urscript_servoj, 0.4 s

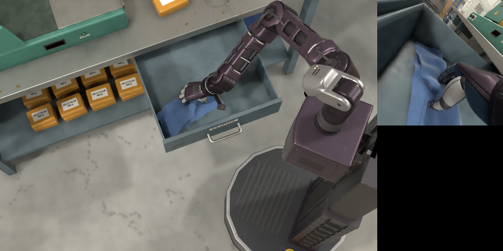R joints 56 39 -108 93 10 -37 78, 461 -98 723, 1 0 -100, 91 42 1, 49, tips 13 9 105, 18 70 105, 4 70 105, -11 70 102, -23 73 91. Torso joints 699. Camera 147 504 2571, 15 -27 -95, -91 -41 -3
servoj([0.9839, 0.6785, -1.8791, 1.6254, 0.1709, -0.6396, 1.3563])
rq_move(100)
set_thumb([0.013, 0.009, 0.105])
set_index([0.018, 0.070, 0.105])
set_middle([0.004, 0.070, 0.105])
set_ring([-0.011, 0.070, 0.102])
set_little([-0.023, 0.073, 0.091])
set_torso([0.699])

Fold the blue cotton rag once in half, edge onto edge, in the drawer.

servoj([0.9714, 0.6711, -1.8751, 1.6069, 0.1625, -0.6305, 1.3586])
set_thumb([0.013, 0.008, 0.105])
set_ring([-0.011, 0.071, 0.102])
